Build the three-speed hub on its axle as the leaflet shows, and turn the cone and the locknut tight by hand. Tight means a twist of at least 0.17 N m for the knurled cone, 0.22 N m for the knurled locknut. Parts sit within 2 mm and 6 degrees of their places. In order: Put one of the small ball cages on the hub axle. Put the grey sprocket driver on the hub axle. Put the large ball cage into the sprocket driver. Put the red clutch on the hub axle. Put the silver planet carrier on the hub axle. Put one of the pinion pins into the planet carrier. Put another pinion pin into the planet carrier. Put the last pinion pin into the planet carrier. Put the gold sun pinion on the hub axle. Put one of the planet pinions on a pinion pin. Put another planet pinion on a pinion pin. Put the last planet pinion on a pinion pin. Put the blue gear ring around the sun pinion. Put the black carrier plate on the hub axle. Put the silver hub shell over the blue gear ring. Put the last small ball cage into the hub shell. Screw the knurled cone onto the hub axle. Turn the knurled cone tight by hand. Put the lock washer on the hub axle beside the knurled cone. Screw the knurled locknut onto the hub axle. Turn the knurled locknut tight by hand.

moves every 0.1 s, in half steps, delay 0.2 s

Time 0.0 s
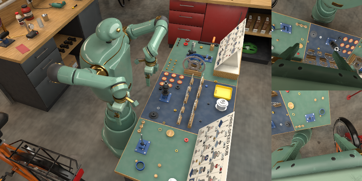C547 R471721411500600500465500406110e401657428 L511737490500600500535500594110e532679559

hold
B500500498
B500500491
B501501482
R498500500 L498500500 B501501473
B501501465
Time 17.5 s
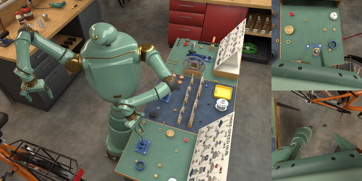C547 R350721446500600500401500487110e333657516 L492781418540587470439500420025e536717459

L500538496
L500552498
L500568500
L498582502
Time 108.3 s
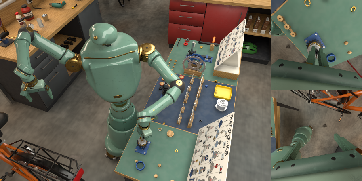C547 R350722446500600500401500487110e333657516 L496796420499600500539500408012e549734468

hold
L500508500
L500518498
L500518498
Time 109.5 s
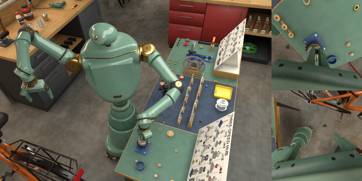C547 R350722446500600500401500487110e333657516 L496800419499600500539501408020e548736469

hold
hold
hold
L500472502
L500442502
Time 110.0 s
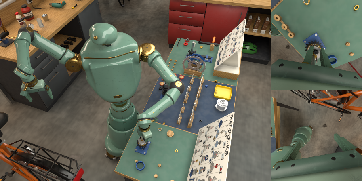C547 R350722446500600500401500487110e333657516 L496800419499600500539500408023e548736469

L500426500
L502424502
L517434508500500498500
L537450515500498498500
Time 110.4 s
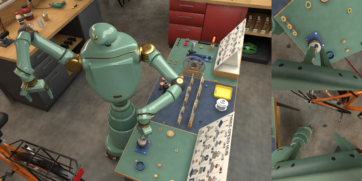C547 R350722446500600500401500487110e333657516 L496786420499600500539500408023e551728468

L558470523502496498500
L576482529502496496500
L587488534502496496500
L595488536504494496500
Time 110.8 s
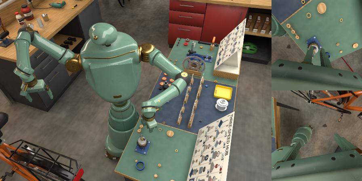C547 R350722446500600500401500487110e333657516 L508778424501600500541500409023e560722474

L599488537504494496500
L599490539503496494500
L599488539503496494500
L599486537502494496500
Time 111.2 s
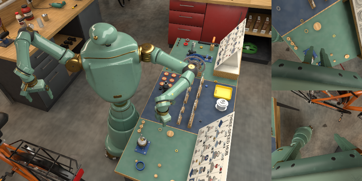C547 R350722446500600500401500487110e333657516 L530775432504600502544500410023e572720489

L599486537502494496500
L601486539505494494500
L601486537505494494500
L601488537502494496500
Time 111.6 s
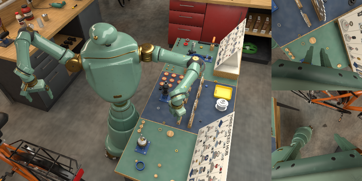C547 R350722446500600500401500487110e333657516 L552772440507600504548500412023e579718504

L599490537502494496500
L597494539503494494500
L595512538503496494500
L593532536503496494500
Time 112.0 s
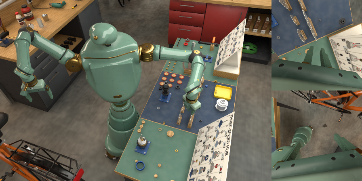C547 R350722446500600500401500487110e333657516 L574770448510599506552500415023e583716516

L584550531502494496500
L576564529502496496500
L574570528500496496500
L574570528500496496500
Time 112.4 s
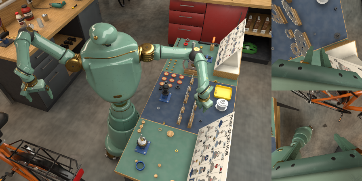C547 R350722446500600500401500487110e333657516 L594781456512599509555501416023e584718523

L574572526500496496500
L572574526500496496500
L572572526500496496500
L570572526500496496500
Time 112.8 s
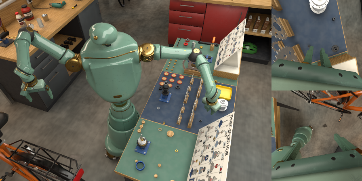C547 R350722446500600500401500487110e333657516 L610797462514599510558501418023e584721523

L566570526500496496500
L562564523500498496500
L549550516500498496500
L531534511
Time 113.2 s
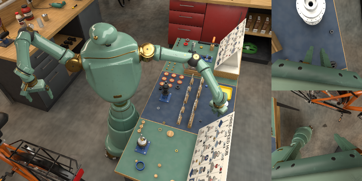C547 R350722446500600499401500487110e333657516 L626812468515598512560501420023e582728517

L516518503
L504506500500500498500
hold
hold
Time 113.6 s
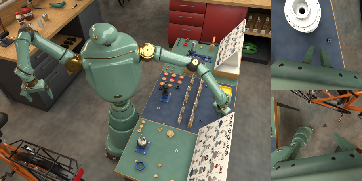C547 R350722446500600500401500487110e333657516 L630817469516598513560500420023e581731513

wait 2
L500498498
hold
L498500498
hold
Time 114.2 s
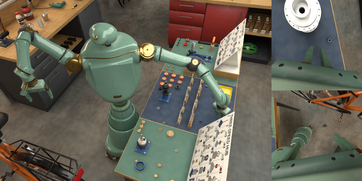C547 R350722446500600500401500487110e333657516 L630817469516598513560500420023e581731513

hold
hold
B502504500
B507514501
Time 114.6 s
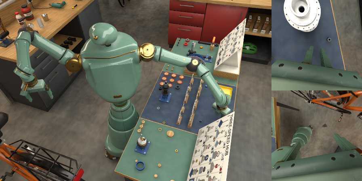C547 R350722446500600500401500487110e333657516 L630817469516598513560500420023e580731513

B511524503
B512526504
B509519502
hold
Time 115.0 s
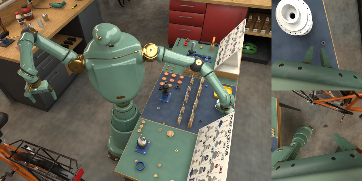C547 R361722442500600500401500487110e342657512 L640817467516598513561500421023e590731511

hold
hold
hold
hold
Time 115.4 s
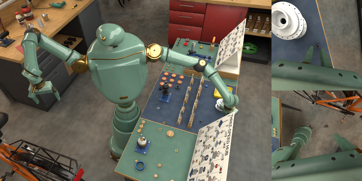C547 R361722442500600500401500487110e344657512 L641816467517598513561500421023e592731510

L506506499500500500507
L504504498
L502502498
hold
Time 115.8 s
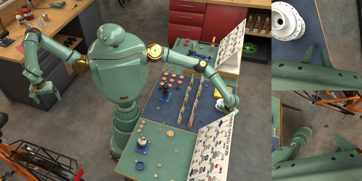C547 R362722442500600500401500487110e344657512 L643818466516598513561500421030e591732509

hold
hold
hold
hold
